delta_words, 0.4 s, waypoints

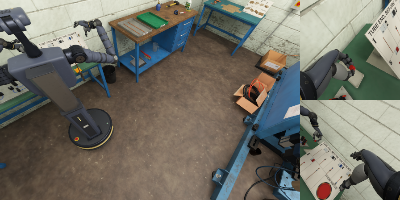R -607 680 1209, -55 82 16, -79 -57 23, 96, tips 15 -12 123, 21 106 124, 4 106 125, -13 107 122, -28 104 102. L -1100 850 1037, 19 98 6, 27 1 -96, 11, tips 15 -35 124, 23 -62 125, 6 -59 125, -10 -41 57, -21 -41 51. Base. Camera 1050, 7 83 56, 100 -8 0

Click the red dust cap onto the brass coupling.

R near 1 tipaway 0t500500500 L right 56 up 82 near 2 tipaway 0 close 11t501489496i499505498m500505498r500498499l500500499 B500500500
